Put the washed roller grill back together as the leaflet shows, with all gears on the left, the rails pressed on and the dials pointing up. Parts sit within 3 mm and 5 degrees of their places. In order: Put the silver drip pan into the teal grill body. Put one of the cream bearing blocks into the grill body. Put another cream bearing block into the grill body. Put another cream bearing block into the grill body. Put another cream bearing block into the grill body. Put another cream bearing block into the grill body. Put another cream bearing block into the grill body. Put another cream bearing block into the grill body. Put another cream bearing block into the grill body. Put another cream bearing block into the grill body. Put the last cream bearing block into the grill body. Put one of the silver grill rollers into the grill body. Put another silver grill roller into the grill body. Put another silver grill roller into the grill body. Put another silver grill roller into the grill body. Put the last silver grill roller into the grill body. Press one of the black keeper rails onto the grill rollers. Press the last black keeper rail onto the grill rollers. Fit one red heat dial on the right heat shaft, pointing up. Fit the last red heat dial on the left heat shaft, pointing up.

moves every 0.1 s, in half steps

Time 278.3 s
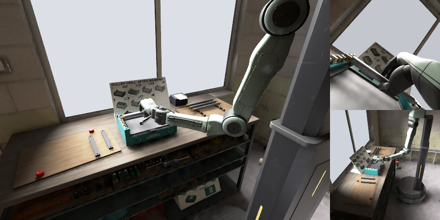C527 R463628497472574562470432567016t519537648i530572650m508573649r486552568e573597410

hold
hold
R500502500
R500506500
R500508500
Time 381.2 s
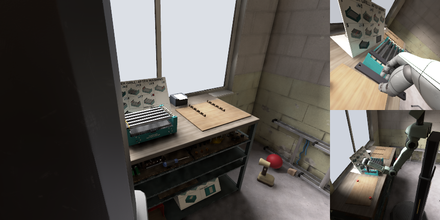C527 R416621460498600500588501547019t519536649i531573650m509574650r486552567e430589369

R560492528500504500500
R561492531
R563494534
R566498538
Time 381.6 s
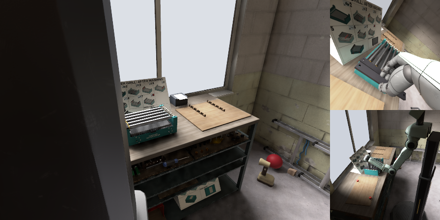C527 R430620467498600499589502545019t519536649i531573650m509574650r486552567e435588372

R567498536
R569496532503502499500
R571498533
R570498535500502500500
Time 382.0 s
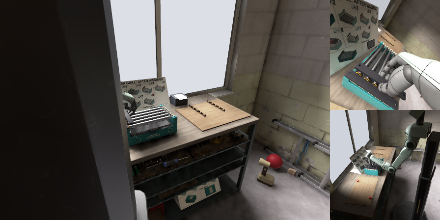C527 R445620475498600500589502545019t519536649i531573650m509574650r486552567e440587377

R570498535
R570500535
R570500535
R569498532503502499500
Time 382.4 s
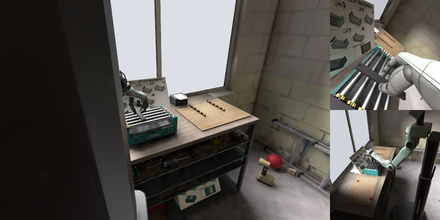C527 R461620483498600499590503544019t519536649i531573650m509574650r486552567e446584383

R569496532
R569496532
R568496534
R566496538
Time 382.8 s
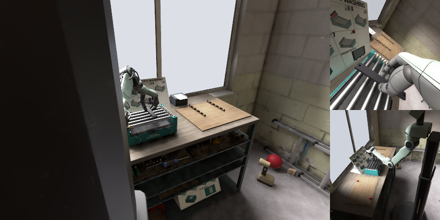C527 R476619491498600499590502543019t519536649i531573650m509574650r486552567e452580389

R571498538
R573498537502502501500
R569498537
R563496534
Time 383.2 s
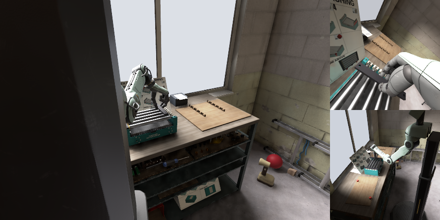C527 R492619500497600500590503543019t519536649i531573650m509574650r486552567e459574397

R548498525501502498500
R533500515
R522502510
R520504509
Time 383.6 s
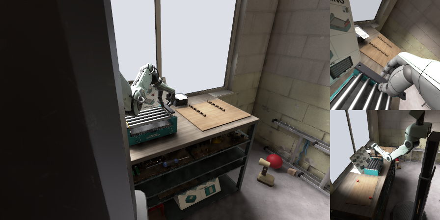C527 R501619504498600499591502542019t519536649i531573650m509574650r486552567e463569401

R518504509
R513502506
R506500505
hold
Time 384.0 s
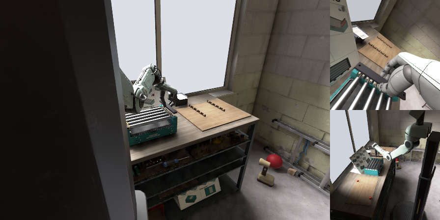C527 R504620506498600500591502542019t519536649i531573650m509574650r486552567e464567403

hold
hold
hold
hold
R498500499
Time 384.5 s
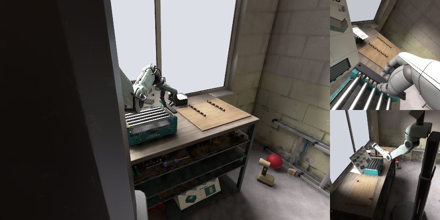C527 R504620506498600500591502542019t519536649i531573650m509574650r486552567e464567403

hold
hold
hold
R500502500
R500508500499500502500
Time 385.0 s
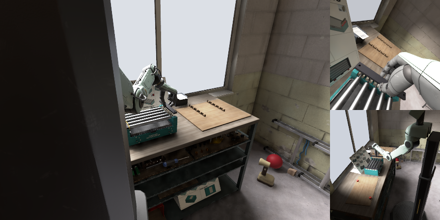C527 R504620506498600500591502542019t519536649i531573650m509574650r486552567e464568403

R500512500
R502512501499500502500
R502510501499500502500
R502508501
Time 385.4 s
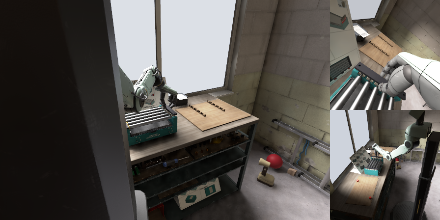C527 R504623506496600499591504542019t519536649i531573650m509574650r486552567e465567403

R500506500
R500504500
hold
hold
hold
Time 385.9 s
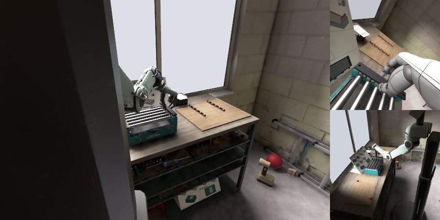C527 R504624506496600499591504542019t519536649i531573650m509574650r486552567e465567403

R502502501
R502504501
R502504501
R501502503
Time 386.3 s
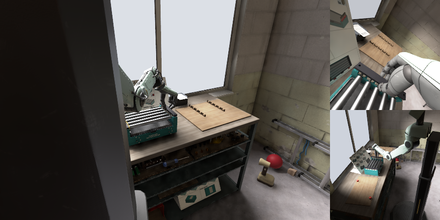C527 R504625506496600499591504542019t519536649i531573650m509573650r486552567e465566404

R500502500
R500504500
R500506500
R500506500
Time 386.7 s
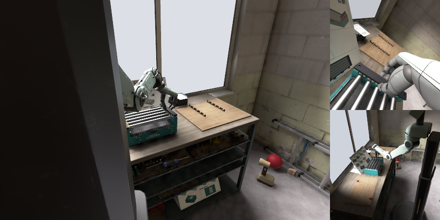C527 R504626506496600499591504542019t519536649i531573650m509573650r486552567e465566404

hold
hold
hold
R500502500t502517495i499493498
R498504499
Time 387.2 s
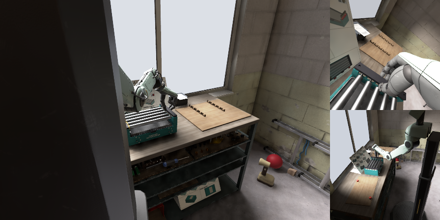C527 R504626506496600499591504542019t519536649i531573650m509573650r486552567e465566404

R498506499
R500508500
hold
hold
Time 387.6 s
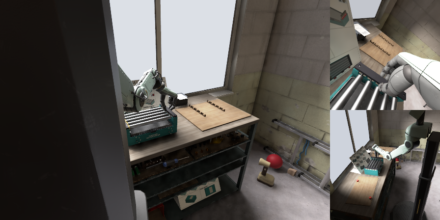C527 R504627506496600499591504542019t519536649i531573650m509573650r486552567e465566404

hold
R500502500t501509498i500496499m499496499
R500500500t500501500i500500501m500499500
Rt500499500i500501500m500501500
hold
Rt500500499i500501499m500501499
R500500500t500499500i500501500m500501500
R500494500t500495500i500506500m500506500r500500501
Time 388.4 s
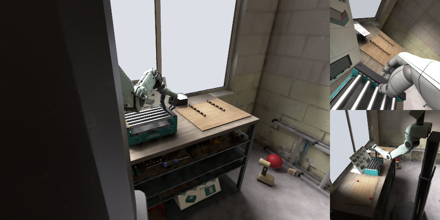C527 R504627506496600499591504542023t519533649i531575650m509575650r486552567e465567404

R500486500t500493500i500508500m500507500r500498505
R499480502t500496500i500506500r500499506
R499478502t500501500r500499506
R499484502r500499506
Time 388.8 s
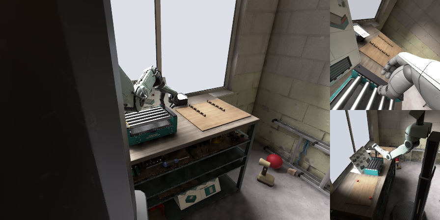C527 R504623506496600499591504542035t519528649i531583650m509582650r486551573e465566404

Rr500498505
Rr500498504
hold
R501500498t500502500i500496500m500498500
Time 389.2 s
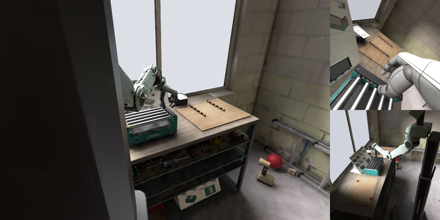C527 R504622507496600499591504542033t519530649i531583650m509582650r486548579e465566404

R505498489t500506500i500493500m500495500r500500501
R509498480i500493499
R514500469t500505500i499493499m500495500
R518500462499500497500t500504500i499494500m500495500
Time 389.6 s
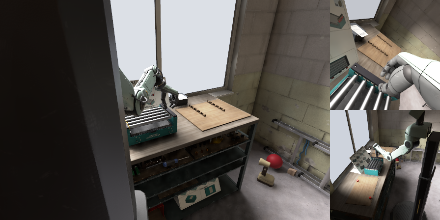C527 R506622502496600499591504542021t519536649i531574650m509577650r486548580e465570400

R519500460t500505500m500495500
R519502460501500498500t500505500i500495500m500495500
R517502459501500498500t500505500i500494500m500495500
R517500459499500497500t500505500i500494500m500495500
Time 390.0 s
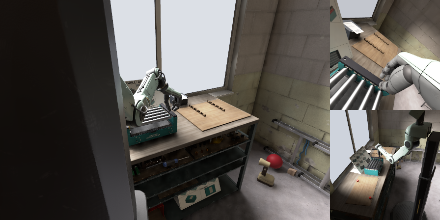C527 R510622493498600500591502542008t520542649i530568650m509570650r486548580e466577392

R519500460t500505500i500494500m500494500
R520502463t500505500m500494500
R514506476t500505500m500495500
R504508491t500504499i500497499m499498499
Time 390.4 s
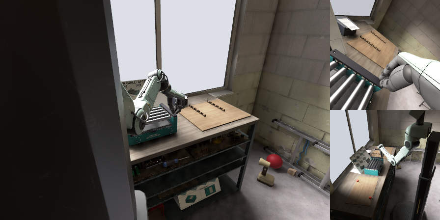C527 R514622486499600500591501542000t520548649i531562650m509563650r486548580e467581386

R498506499t501511496i499495497m499495497r500501497
R498504499t501516494i498492497m499493496r500500496
R498502499501500498500t503524489i497488495m499489494
Rt503523490r500500497
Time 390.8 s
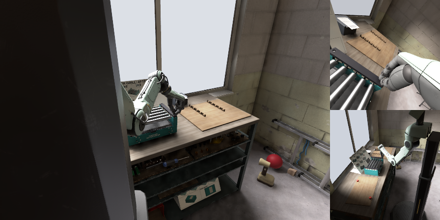C527 R514623486499600500591501542000t519552648i531561650m508561649r486548576e466581386

Rm499490495r500500497
Ri496489495r500500497
Rr500501497
Rr500501497
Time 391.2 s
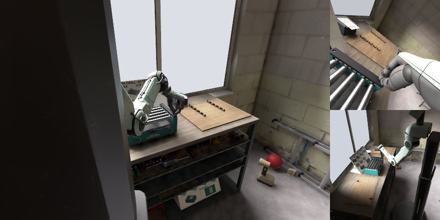C527 R514623486500600500591500542000t519552647i530561650m507560648r486549572e466581385

Rr500501497
R500504500r500501497
R500508500
R501510498r500501498
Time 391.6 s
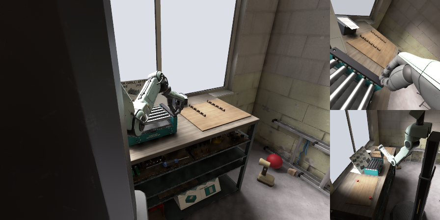C527 R514624486500600500591500542000t519552647i530561650m507560648r486550569e466582385

R499508497r500501499
R499510497r500501499
R500514500
R500516500497500501500
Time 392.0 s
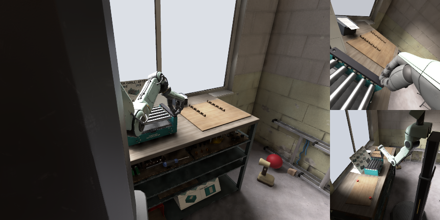C527 R514624486500600501591500542000t519552647i530560649m507560648r486552567e466582385

R498518499
R498520499
R498522499
R498526499
R498528499
